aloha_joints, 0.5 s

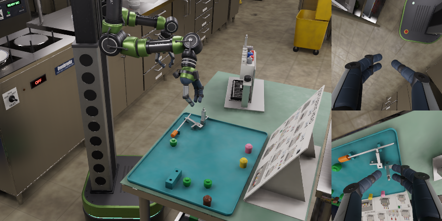R joints 11 -14 113 -42 -101 -66, 378 -367 1011, 24 -15 -96, 59 80 3, 22, tips 0 -20 145, 12 20 147, -12 19 146. L joints 2 -27 109 0 -110 0, 249 227 910, 19 1 -98, -98 -4 -19, 20, tips 0 19 145, 12 -18 147, -12 -18 147. Torso joints 841. Base. Camera 287 -1719 1772, -2 86 -51, 100 2 0
[0.035, -0.476, 1.896, 0.001, -1.922, 0.006, 0.16, 0.000, 0.019, 0.145, 0.012, -0.018, 0.147, -0.012, -0.018, 0.147, 0.194, -0.240, 1.973, -0.731, -1.765, -1.158, 0.18, 0.000, -0.020, 0.145, 0.012, 0.020, 0.147, -0.012, 0.019, 0.146, 0.841, 0.000, 0.000, 0.000]

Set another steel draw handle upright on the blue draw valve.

[0.034, -0.476, 1.896, 0.001, -1.922, 0.008, 0.17, 0.000, 0.019, 0.145, 0.012, -0.018, 0.147, -0.012, -0.018, 0.147, 0.267, -0.223, 1.904, -0.739, -1.728, -1.167, 0.18, 0.000, -0.021, 0.145, 0.012, 0.020, 0.147, -0.012, 0.019, 0.146, 0.841, 0.000, 0.000, 0.000]
